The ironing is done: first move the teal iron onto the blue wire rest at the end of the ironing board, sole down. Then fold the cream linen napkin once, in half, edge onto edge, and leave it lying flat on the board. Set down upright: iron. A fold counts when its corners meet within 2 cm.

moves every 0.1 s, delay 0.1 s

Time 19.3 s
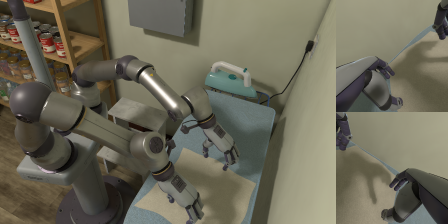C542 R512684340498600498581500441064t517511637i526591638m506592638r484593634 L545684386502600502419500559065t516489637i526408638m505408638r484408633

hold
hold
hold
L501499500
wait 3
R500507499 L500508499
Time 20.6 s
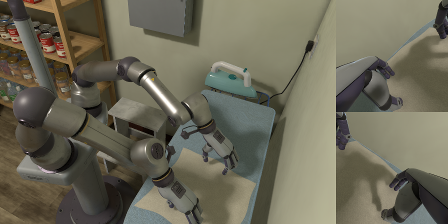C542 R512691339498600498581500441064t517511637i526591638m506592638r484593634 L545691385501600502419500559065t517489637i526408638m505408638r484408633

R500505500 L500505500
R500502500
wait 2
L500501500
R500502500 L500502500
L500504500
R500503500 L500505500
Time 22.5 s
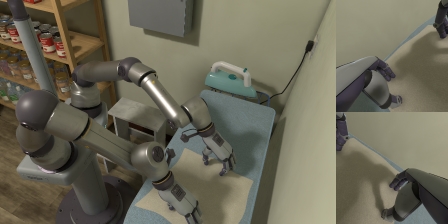C542 R512693339498600498581500441064t517511637i526591638m505592638r484593634 L545694385502600502419500559051t517485637i525417638m506418638r485418634

L501506499500500499500
Rt500498500
hold
Rt500498499
hold
hold
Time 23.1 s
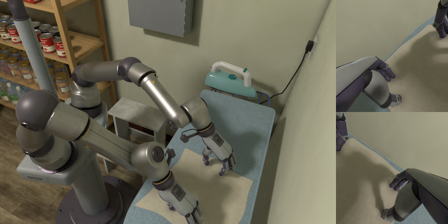C542 R512693339498600498581500441064t516511637i526591638m506592638r484593634 L545694385502600502419500559047t517482637i525419638m505419638r485418634

hold
Rt502510500i499492500m500493500r501492500
Rt502513500i499489500m500489500r501488500
Rt502512501m500489500
hold
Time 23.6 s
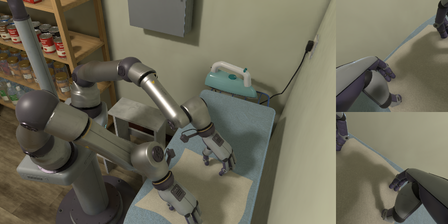C542 R512694339498600498581500441061t517512636i526588638m505591638r485589634 L545694385502600502419500559047t517482637i525419638m506419638r485418634

hold
hold
hold
hold
hold
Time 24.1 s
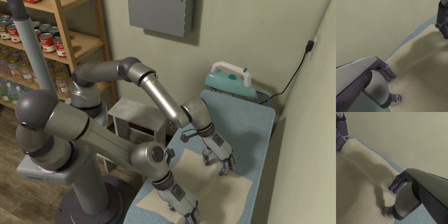C542 R511693339498600498581501441048t517516638i525581638m505581638r486581634 L545694385502600502419500559046t517482637i525419638m506419638r485418634

hold
Lt501498500i499512501m500513501r501514501
Lt502490500i499511501
Lt503482500i499512500m500514500r501514500
Li498517498m500516497r501516497
Li498518497
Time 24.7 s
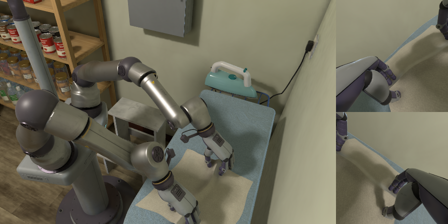C542 R511693339498600498581501441048t517516638i525581638m506581638r486581634 L545693385503600501419502559025t519471638i525425640m505433638r487433634

L500507500501500501500t501492499i499515496m500508497
hold
hold
L501507500i500501500
hold
hold
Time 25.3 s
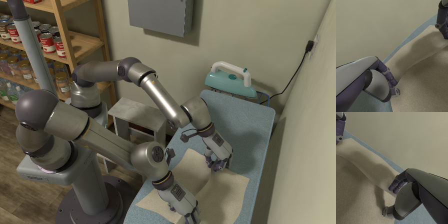C542 R511693339498600498581501441048t517516638i525581638m506581638r486581634 L545694385502600502419500559006t519467638i523444636m505444635r488444632

hold
Rt502511499i499493500m500492500r501493500
Rt503526499i499489501m500487501r501485500
Ri499489501m500487501r501485500
Ri499488500m500485499r501485498
Ri499485497m500485496r501487497
Ri499487497
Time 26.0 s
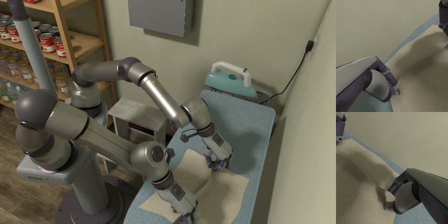C542 R511693339498600498581501441024t518529639i524570639m505569639r487567634 L545694385502600502419500559006t519467638i523444636m505444635r488444632

Rm500494498
hold
hold
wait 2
Rt498506498i500501502m500500502r500500502 Lt497495499i500500502m500500503r500500502
hold
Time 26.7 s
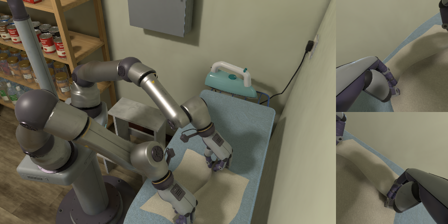C542 R511693339498600498581501441005t518534638i523556636m506556635r488556631 L545694385502600502419500559006t519467638i523444636m506444635r488444632

Ri500500502m500499502r500499502 Li500501501m500501502r500501502
Ri500496500m500497501r500497501 Li500504499m500504500r500503501
Rt499505499i500495499m500497501r500496500 Lt499490498i500503499m500501499
Rt499509498i500497499m500501500 Lt500480494i499508497m500503498
Rt501520495i499491497m500499499r500499500 Lt501471490i499512495m500505497
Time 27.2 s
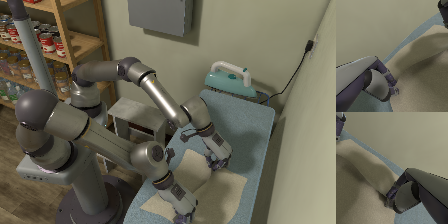C542 R512693339499600498581500441004t517534638i523555638m505553637r488553633 L545694385502600502419500559001t518464637i523447637m505446637r488447634

Rt502530490i499486494m500496497 Lt502471489i499513494m500506497
Rt502532488i499483493m500494497
Li499514494m500507497
R497500502501500501500m500492497 L500500501
R494490504 L497490503500500500500
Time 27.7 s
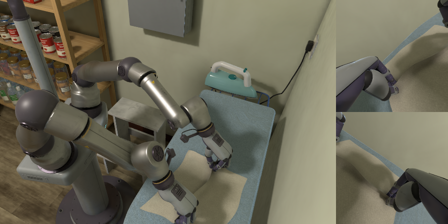C542 R512693338499600497581499441000t517540637i523556638m505555637r488553634 L545694385502600502419500559000t518462637i523447637m505446637r488447634

R491476506501500501500 L492476506500500501500t502471488m500508496
R487464508502500501500i499483492 L487464509i499515493
R482462512t502529488m500491495 L482461513501500502500
R478464515501500501500 L479463516
R475469518501500501500 L475468518500500502500
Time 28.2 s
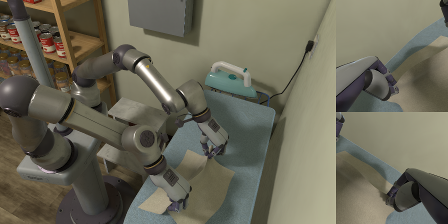C542 R505678343498600500581502441000t517540637i523556638m506555638r488553634 L538678390500600503419498559000t517462637i523447637m505446637r488447634

R471473520 L471472521
R469476521501500501500 L469476523
R468477522 L468477523501500501500
R469479522501500501500 L470480522501500502500
R471481520502500501500 L473481520
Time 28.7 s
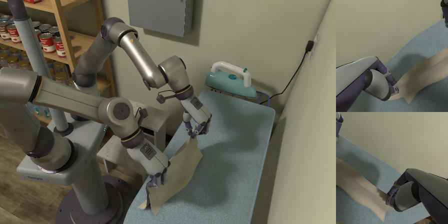C542 R489663355497600502581504441000t517540637i523556638m505555638r488553634 L522664402498600503419497559000t517462637i523447637m506446637r488447634

R478486516 L478485517
R484489511 L484489512
R490494506 L491494507
R496497503 L496497503501500501500
hold
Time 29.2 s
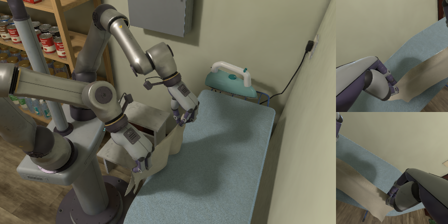C542 R479657362496600503581505441000t517540637i523556638m506555638r488553634 L513658409497600503419496559000t517462637i523447637m506446637r488447634

hold
R500500499 L500500500
hold
hold
hold
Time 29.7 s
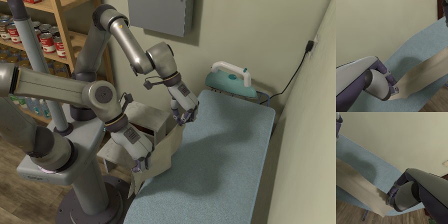C542 R479657362496600503581505441000t517540637i523556638m505555638r488553634 L513658409496600504419495559000t517462637i523447637m505446637r488447634

hold
hold
hold
hold
hold
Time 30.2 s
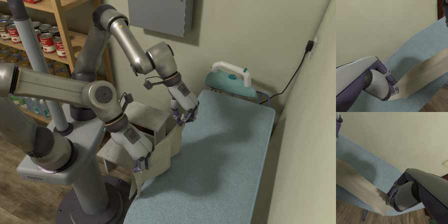C542 R479657362496600503581505441000t517540637i523556638m505555638r488553634 L513658409496600504419495559000t517462637i523447637m506446637r488447634

hold
hold
hold
hold
hold
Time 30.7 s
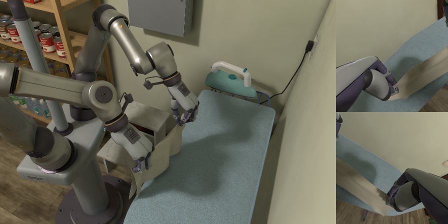C542 R479657362496600503581505441000t517540637i523556638m505555638r488553634 L513658409496600504419495559000t517462637i523447637m505446637r488447634

hold
hold
hold
R507503495 L507503495499500500500
R515507489 L515507489499500499500
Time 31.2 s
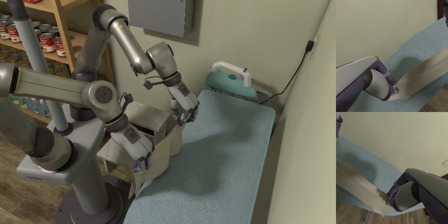C542 R479657362496600503581505441000t517540637i523556638m506555638r488553634 L513658409496600504419495559000t517462637i523447637m505446637r488447634

R522513484 L522512485499500498500
R525516482 L524515483499500498500
R525521483 L525521483499500499500
R522524484500500500500 L523523483498500498500
R521526485 L522525484
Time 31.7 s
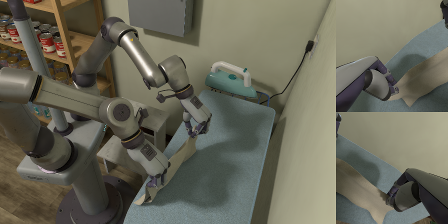C542 R492666353495600504581506441000t517540637i523556638m506555638r488553634 L525666400498600502419498559000t517462637i523447637m506446637r488447634

R520526486 L520526485499500498500
R520527486 L520527485498500498500
R521526485 L520526486
R522525485 L522526485499500498500
R521524485 L522524484498500498500
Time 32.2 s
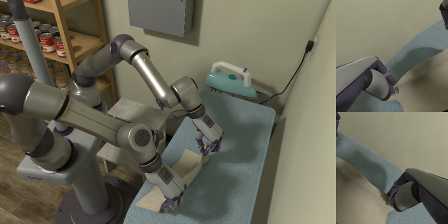C542 R503681344495600504581506441000t517540637i523556638m506555638r488553634 L537681391501600499419501559000t517462637i523447637m505446637r488447634

R521521485 L521520485498500498500
R520517486 L519516486
R516512488 L515512489499500499500
R511508492 L511509492499500499500
R505503496 L506503496
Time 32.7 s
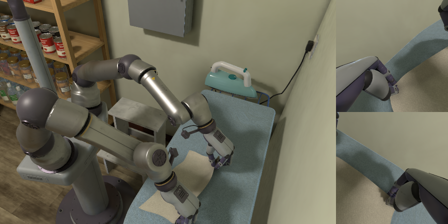C542 R513690337495600504581506441000t517540637i523556638m505555638r488553634 L546690384503600497419504559000t517462637i523447637m506446637r488447634

L502501498
hold
R500500500
Rt502527489i499482493m500492496 Lt502471489i499514494m500507496
Rt501516493i499493497m500501498r499508501 Lt501482493i500504498m500498499r499492501
Rt500495499i501514501m500517500r499517501 Lt500503499i501484502m500483501r498483501
